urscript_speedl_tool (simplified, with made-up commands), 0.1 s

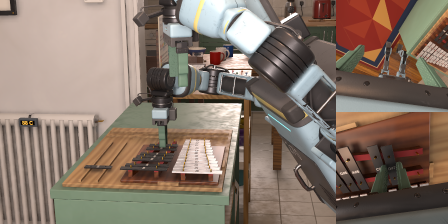R -30 542 1725, 0 100 1, 16 -1 99, 19. L 16 234 1240, 0 100 0, -15 0 99, 110. Base. Camera 600, -1 25 97, 100 3 0

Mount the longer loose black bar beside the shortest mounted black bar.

right: speedl(in_tool([0.000, 0.000, -0.003, 0.00, 0.00, 0.00]), a=5)
right: rq_move(176)
left: speedl(in_tool([0.000, 0.000, 0.000, 0.00, 0.00, 0.00]), a=5)
left: rq_move(0)
set_base([0.000, 0.000, 0.00])
